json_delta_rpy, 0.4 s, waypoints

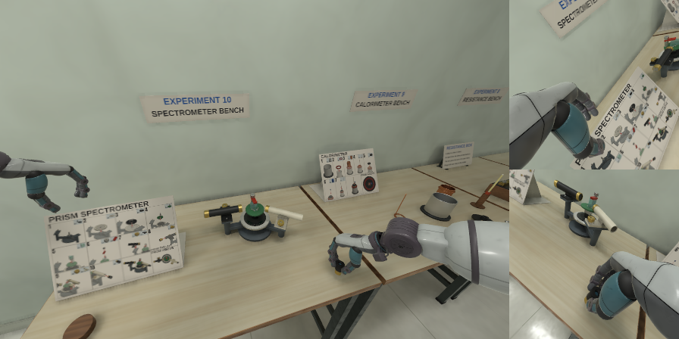R 474 -389 934, -15 13 -98, 94 33 -10, 16, tips 22 42 153, 34 77 155, 8 79 154. L 662 517 1208, 0 0 -100, -94 34 0, 52, tips 21 -22 153, 33 -94 154, 9 -95 154. Base. Head -9 29. Camera 144 -13 1555, 87 -13 -48, -15 -99 0

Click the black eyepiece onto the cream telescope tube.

{"right": {"position": {"x": 27.9, "y": 0.5, "z": 18.8}, "rotation": {"roll": 8.7, "pitch": 16.9, "yaw": -18.5}, "grip": 0.01, "thumb": {"thumb_x": 1.0, "thumb_y": 25.0, "thumb_z": -9.0}, "index": {"index_x": -2.0, "index_y": -13.0, "index_z": -5.0}, "middle": {"middle_x": 0.0, "middle_y": -14.0, "middle_z": -6.0}}, "left": {"position": {"x": -0.3, "y": -0.1, "z": -0.6}, "thumb": {"thumb_x": -0.2, "thumb_y": 0.6, "thumb_z": -0.2}, "middle": {"middle_x": 0.3, "middle_y": -0.6, "middle_z": 0.2}}, "base": {"forward": 0.0, "left": -0.3, "turn_left": 0.0}, "head": {"pan": -0.1, "tilt": 0.0}}
